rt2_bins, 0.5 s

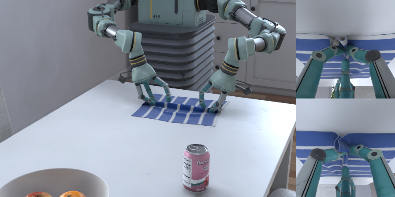R 563 140 14, -2 35 -94, -90 39 17, 34, tips 0 -4 144, 6 9 145, -52 30 146. L 545 359 17, 5 -34 -94, 82 55 -16, 15, tips 0 8 146, 7 -7 147, -25 -14 147. Camera 2134 827 657, -86 -39 -34, -41 91 -1

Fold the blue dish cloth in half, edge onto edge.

0 128 128 128 128 128 128 222 128 128 128 128 128 128 128 128 128 128 128 128 128 128 128 214 128 112 117 122 133 124 113 119 130
